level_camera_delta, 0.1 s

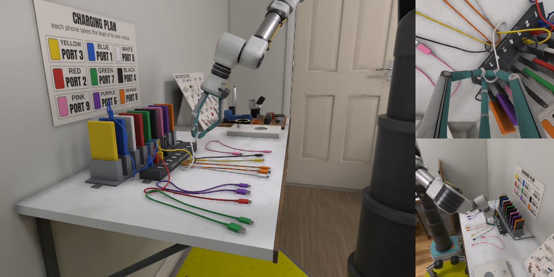R -44 209 877, -39 92 6, -91 -40 10, 2, tips 0 -14 198, 3 1 200, -4 2 200. Base. Camera 286, 0 25 97, 100 2 0

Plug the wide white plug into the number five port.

R493488490501477498534t500523491i468482481m531483482 B500500500
